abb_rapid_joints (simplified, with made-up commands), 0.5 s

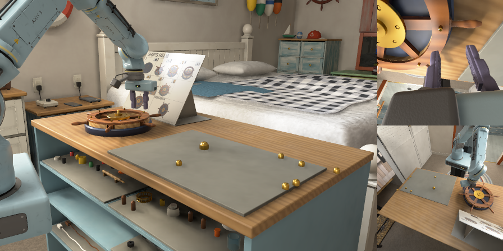R joints -39 43 -10 87 -7 60 -29, 545 314 102, 0 0 -100, 63 -78 0, 35. Torso joints 506. Base. Camera 95 -767 332, 51 82 -25, 85 -52 1
MoveAbsJ [-39.1,42.9,-10.0,86.7,-7.1,59.7,-28.8], v10, fine, tool0;
g_MoveTo 35.2;
Set_torso [505.6];
Set_base [0.0,0.0,0.0];

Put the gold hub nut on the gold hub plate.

MoveAbsJ [-24.6,40.7,-9.8,91.7,-6.6,56.7,-41.6], v300, fine, tool0;
Set_base [0.1,0.0,0.0];
